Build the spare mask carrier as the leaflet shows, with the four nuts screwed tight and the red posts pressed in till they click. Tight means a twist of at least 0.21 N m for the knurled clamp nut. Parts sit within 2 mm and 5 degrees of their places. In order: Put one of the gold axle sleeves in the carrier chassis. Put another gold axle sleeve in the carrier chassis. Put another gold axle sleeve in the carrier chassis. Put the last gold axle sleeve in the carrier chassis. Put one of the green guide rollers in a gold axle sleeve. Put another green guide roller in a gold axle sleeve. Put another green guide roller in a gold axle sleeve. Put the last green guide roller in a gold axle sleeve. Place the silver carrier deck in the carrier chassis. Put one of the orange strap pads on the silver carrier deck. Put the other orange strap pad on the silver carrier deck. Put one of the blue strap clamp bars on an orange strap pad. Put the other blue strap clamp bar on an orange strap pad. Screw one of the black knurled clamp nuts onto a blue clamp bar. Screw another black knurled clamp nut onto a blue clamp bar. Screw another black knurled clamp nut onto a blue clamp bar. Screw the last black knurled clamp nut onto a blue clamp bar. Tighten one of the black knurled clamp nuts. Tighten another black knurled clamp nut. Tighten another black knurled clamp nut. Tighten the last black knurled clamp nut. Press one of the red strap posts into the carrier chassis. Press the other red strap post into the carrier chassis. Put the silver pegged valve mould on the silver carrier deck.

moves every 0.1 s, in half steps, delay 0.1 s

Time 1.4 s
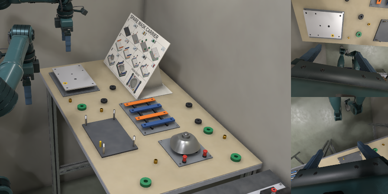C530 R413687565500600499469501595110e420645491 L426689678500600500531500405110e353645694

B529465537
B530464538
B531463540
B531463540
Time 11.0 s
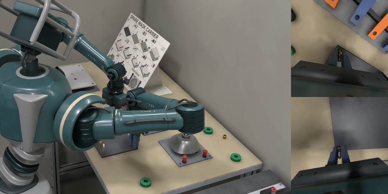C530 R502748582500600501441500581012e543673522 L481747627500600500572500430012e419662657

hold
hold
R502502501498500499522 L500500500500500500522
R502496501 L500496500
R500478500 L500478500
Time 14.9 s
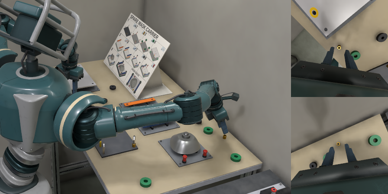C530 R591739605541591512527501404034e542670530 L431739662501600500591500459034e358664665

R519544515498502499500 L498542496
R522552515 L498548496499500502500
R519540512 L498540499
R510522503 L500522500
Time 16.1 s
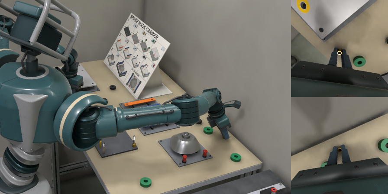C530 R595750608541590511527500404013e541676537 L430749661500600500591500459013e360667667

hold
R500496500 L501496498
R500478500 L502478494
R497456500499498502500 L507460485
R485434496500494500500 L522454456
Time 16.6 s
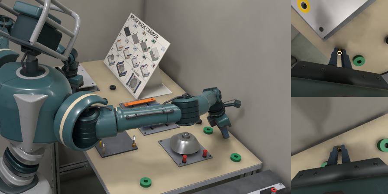C530 R595747608541591511527500404013e541674536 L431746661500600500591500459013e359666666

R466430491500486500500 L541456425
R439448487500466500500 L550458407500498500500
R416472484499444502500 L552462401500498500500
R404486480499432502500e503490416 L551464400
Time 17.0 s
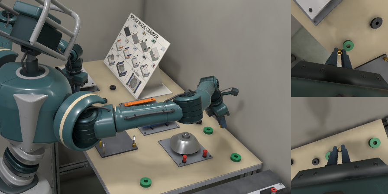C530 R583733605537590521550499413013e542668523 L441735641500600500591500460013e373660667

R401488480499424502500e499494418 L551464400e592460486
R398490481500418500500e497502423 L550466402e593460479
R395490481500416500500 L546470409e588468475
R396490479499414502500 L534492438
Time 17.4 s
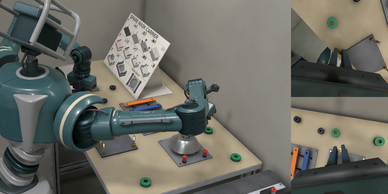C530 R561730601520590538590499455013e542667506 L451728620499600500591501459013e393651663

R395488478499408502500 L520512465
R393488477499406502500 L508516486
R395490475500406500500 L502506497
R393488474500402500500e497500488
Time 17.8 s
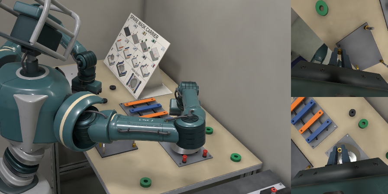C530 R542728596495591542599499513013e540670498 L454730615500600500591500459013e399652662

R393488471499402502500 L500500500
R397488469499402502500
R398490468499402502500
R396488467499404502500
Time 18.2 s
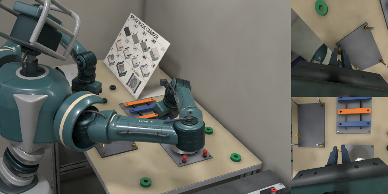C530 R519725589469591528565499576013e541670500 L454730615500600500591500459013e399652662

R399488466499406502500e507486549
R402488466499408502500e507482556
R403488464500408500500e506482561
R403488464500412500500e503484571
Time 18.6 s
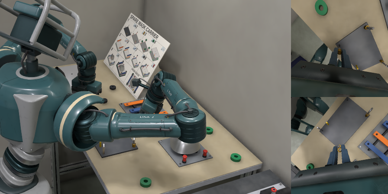C530 R495722581458591498493499600013e542667511 L454730615500600500591500459013e399652662

R406490467499416502500e500484581
R417506470497420500500e496490589
R431526474498426499500e493496586
R461540482500430500500
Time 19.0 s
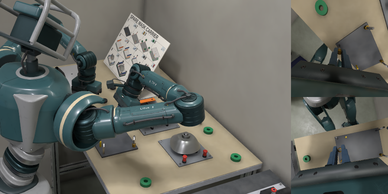C530 R479722575466591476442500582013e541664529 L454730615500600500591500459013e399652662

R487544490500438500500
R500528497500464500500
R503510500500488500500
hold
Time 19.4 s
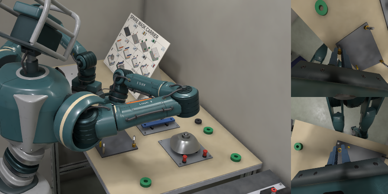C530 R476729573476591465417500556013e540667537 L454730615500600500591500459013e399652662

R500500500
hold
hold
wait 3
R493504487 L498506493
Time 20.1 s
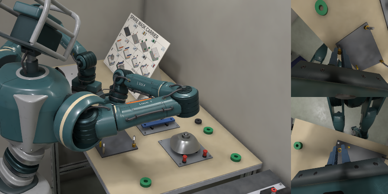C530 R476729572476591465417500556013e540667537 L454730615500600500591500460013e399652662

R487508474 L497510485
R487508474 L497514488
R492508481 L498514496
R496510489 L500514500
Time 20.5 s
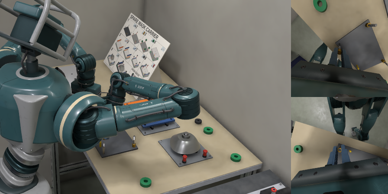C530 R474731568476591465417500556013e541668536 L453733613500600500591500459013e401653662

R498514496 L500514500
R500514500 L500514500
R499514502e499498504 L500514500
R500514500 L500514500
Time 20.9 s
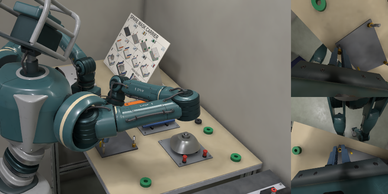C530 R473734567476591465417500556013e541669536 L453736613500600500591500459013e402655662

R500514500 L500516500
R500514500 L500528500
R502518501 L500538500e516514500
R502528501 L500534500
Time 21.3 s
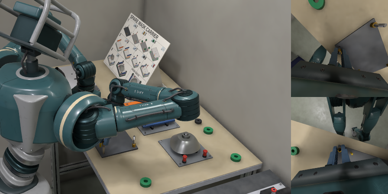C530 R473738567476591465417500556013e541671537 L453742613500600500591500459013e404657662

R500538500 L500526500
R500534500 L499522502
R502524501 L500518500
R500522500 L500512500
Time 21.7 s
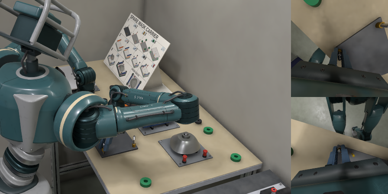C530 R473744567476591465417500556013e541675538 L453747613500600499591500459013e405660663

R500520500
R500512500
hold
hold
R500502500500500500540 L502500501500500500540
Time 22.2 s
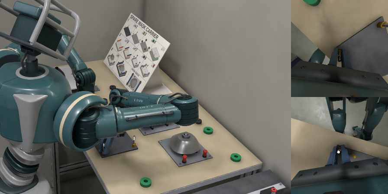C530 R473746567476591465417500556013e541676538 L453747613500600499591500459013e406660663

R500496500500500500540 L500496503500500500540
R500476500500500500540 L501482506501498498540
R500452500500500500536 L497468513501500498537
R507432501 L489468543500500500500
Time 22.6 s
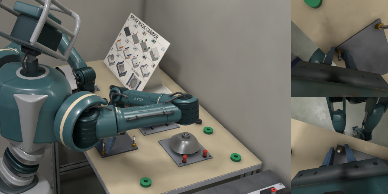C530 R473741567476591465417500556042e541674537 L453743615500600500592500460041e403658663

R520422500500502500500e503456467 L482476575
R557440502503512500500e508468432 L476486595
R596466504505524497500 L476492601
R619484504507530495500 L478494599
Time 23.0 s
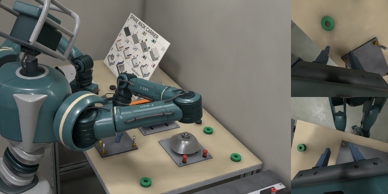C530 R485729568474592469423500563060e542668524 L449740634501600500592499460060e386659667

R625492507507534495500 L478496592
R625496507506536492500 L483498570e459502501
R626498505506538489500 L488498547
R629498505506538489500 L496498525
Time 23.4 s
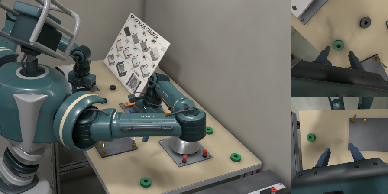C530 R512728570473594481442499581060e542670506 L445739649500600500592499460060e375660667

R627496506506540489500e493498464
R630496506504542488500
R629496505504544488500
R629496505503544487500
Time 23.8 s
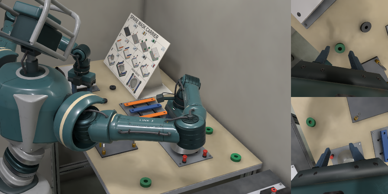C530 R540726571475597493470499595060e541671500 L445739651500600500592500460060e375660667

R629496505501544486500
R630496506501544486500
R630498506501544486500
R632496504500542487500
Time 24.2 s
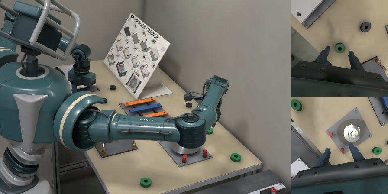C530 R567725572483599501502500600060e542671505 L445739650500600500592500460060e375660667

R629496505498542486500e507492559
R620500506497538488500e504492572
R614504504497536488500e501498582
R587526503496534489500e499508573
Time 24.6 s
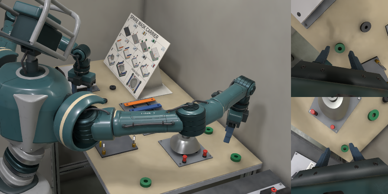C530 R593725573491600503530500595060e543670520 L445739650500600500592500460060e375660667

R553554501496534489500
R528566499496534489500
R513560500495532491500
R504538501495522493500
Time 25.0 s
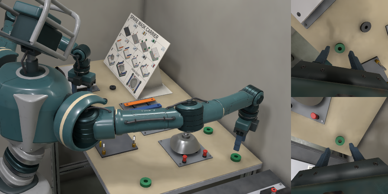C530 R601737573498600501553500585060e543674525 L445739650500600500592500460060e375660667

hold
hold
hold
R499516502 L499522494
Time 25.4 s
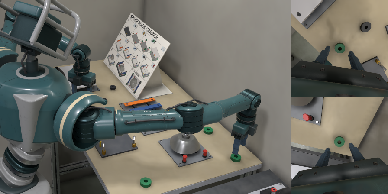C530 R601739573500600500556500583060e543675525 L445739650500600500592500460060e375660667

R498532503 L499542489
R499546504 L500548490
R499550504501500498500 L501540496
R498546503 L500524500
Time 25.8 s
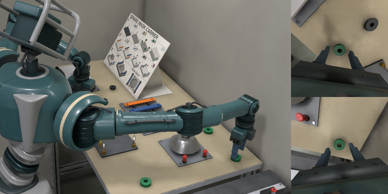C530 R600748574500600500556500583060e543679526 L445748649500600500592500460060e378664669

R499532502 L500508500
R502516501
R500508500
hold
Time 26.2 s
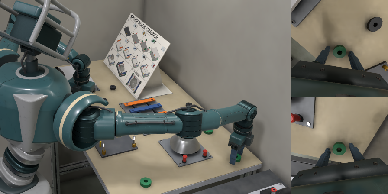C530 R600751574500600500556500583060e543681527 L445749649500600500592500460060e378665669

hold
R500508500500500500460 L500500500502500501460
R500508500500500500460 L500500500502500501460
R502508501503500500460 L500500500500500500460
R503508505503500500460 L502500501499500502460
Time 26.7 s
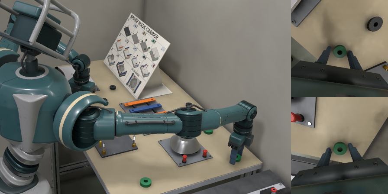C530 R600751573500600499556501583045e543681527 L445749649500600501592500460044e378664669

R503508502501500498460 L503500500499500502460
hold
R502494501 L501490498
R502472501 L502472497
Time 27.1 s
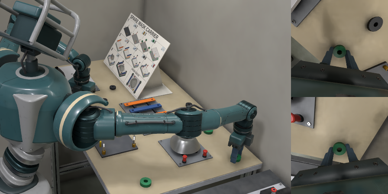C530 R600751574500600500556500583039e543680527 L445749648499600500592501460038e378664669

R497444500 L509456479
R487422500 L517448450e522464492
R466426501 L526446429
R433446504 L529450421
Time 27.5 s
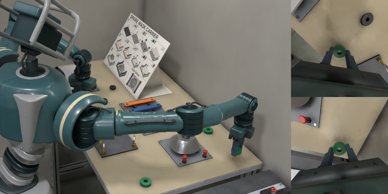C530 R598739574501600500556499583039e543673521 L447739641500600500592500460038e383658667

R408462504 L528456420
R390468507500500503500e492474435 L529458418
R381472508 L527466427
R380476507 L520490449
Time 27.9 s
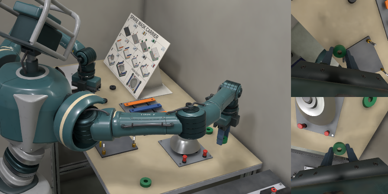C530 R578730576501600501556499583039e542668507 L453729624499600501592501460038e395651663

R379476509 L509510472
R379474509 L503512490
R377472507 L501506498500502497500
R379472509e496480499 L500500500
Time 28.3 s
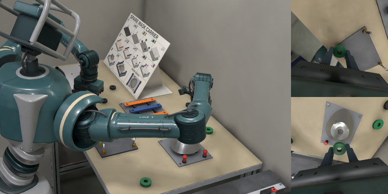C530 R552724577501600501556499583039e540666501 L455730618499600500592501460038e399652662

R379474509e497478510 L500500500500500500500
R379474509e498478522
R379476509499498502500e499474530
R381482508e499470540
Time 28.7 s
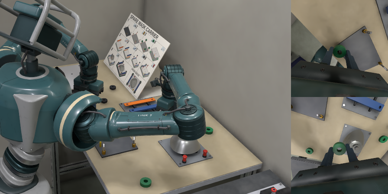C530 R526718578501600501556499583039e540661505 L455730618500600500591500459038e399652662

R396498509e498474544
R434532506 Le500494497
R469558504
R489562501
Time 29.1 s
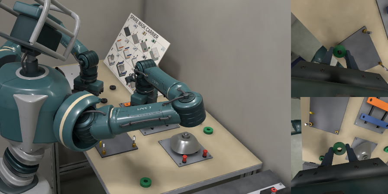C530 R508721580501600500555499583039e540659512 L455730618500600500591500459038e399651662

R497548500 L499500502
R500524500
R500508500
hold
